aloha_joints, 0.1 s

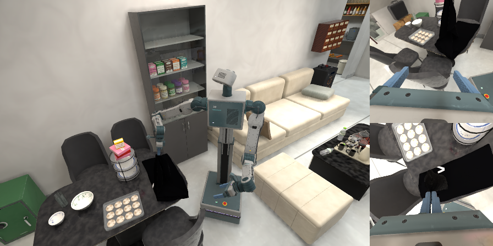R joints 3 69 123 61 -97 95, 455 -483 1148, 21 -12 -97, -90 -42 -14, 3. L joints 35 -4 78 54 -102 -90, 665 27 1099, 1 -83 -56, -94 19 -29, 110. Torso joints 915. Camera 1448 114 2162, -79 -28 -55, -28 96 -8
[0.616, -0.078, 1.365, 0.937, -1.778, -1.571, 1.00, 0.061, 1.202, 2.145, 1.071, -1.694, 1.659, 0.02, 0.915]

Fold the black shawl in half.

[0.616, -0.078, 1.366, 0.937, -1.777, -1.571, 1.00, 0.062, 1.202, 2.145, 1.072, -1.696, 1.660, 0.02, 0.915]
